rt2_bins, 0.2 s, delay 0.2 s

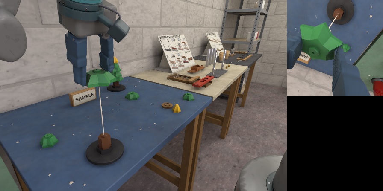R 420 329 1025, 41 -2 -91, -24 96 -13, 58. Camera 66 435 1125, 73 -56 -38, -61 -79 1

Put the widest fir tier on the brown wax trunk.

0 127 128 110 128 128 128 104
